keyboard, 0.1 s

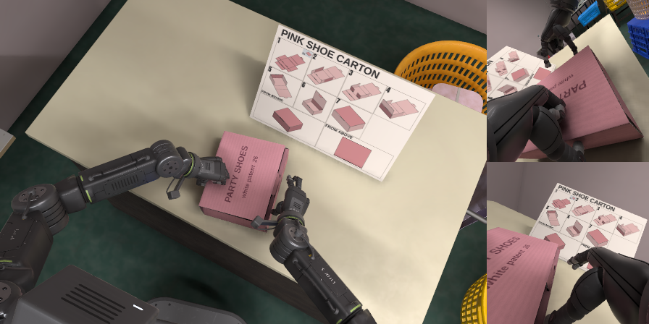R 101 1187 362, -21 90 37, 49 -23 84, 81, tips 13 -7 103, 20 90 104, 5 89 105, -8 34 56, -18 33 50. L -66 1219 407, 11 99 1, -99 11 -6, 18, tips 13 -5 95, 17 -35 53, 5 -37 62, -8 -34 56, -18 -33 50. Base. Camera 1281, 0 93 36, 100 0 0

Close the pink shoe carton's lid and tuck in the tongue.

R> x1 L> x1
